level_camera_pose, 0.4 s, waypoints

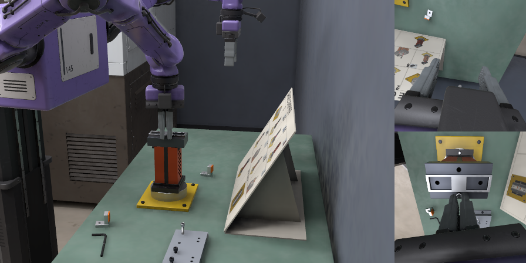R -80 397 1196, 0 100 0, 100 0 3, 8. L 105 262 1516, 0 100 0, 16 0 99, 72. Base. Camera 593, 0 31 95, 100 0 0
R480599549500600500600500503008 L526566629500600500516500599072 B500500500

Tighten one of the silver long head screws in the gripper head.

R479599549500600500595500470000
